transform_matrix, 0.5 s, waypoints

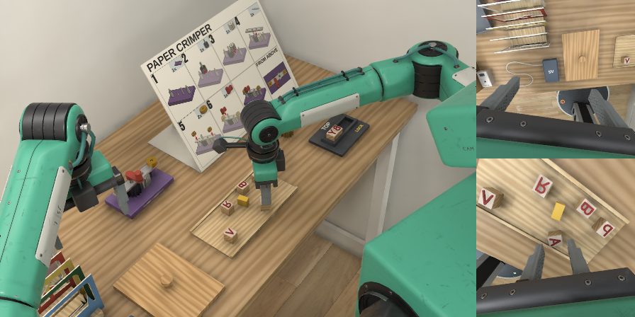R 577 8 57, 0 0 -100, 87 -50 0, 36. L 519 399 296, 0 0 -100, 0 -100 0, 110. Camera -141 503 1013, 62 -37 -70, -57 -82 -6
right matrix: 0.501 0.865 -0.005 0.577 0.865 -0.501 -0.003 0.008 -0.005 -0.003 -1.000 0.057; gripper: 0.036
left matrix: 1.000 0.000 -0.002 0.519 0.000 -1.000 -0.001 0.399 -0.002 0.001 -1.000 0.296; gripper: 0.110

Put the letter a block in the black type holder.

right matrix: 0.485 0.874 -0.001 0.576 0.874 -0.485 0.000 0.010 0.000 -0.001 -1.000 0.035; gripper: 0.033
left matrix: 1.000 0.000 -0.001 0.519 0.000 -1.000 0.000 0.399 -0.001 0.000 -1.000 0.296
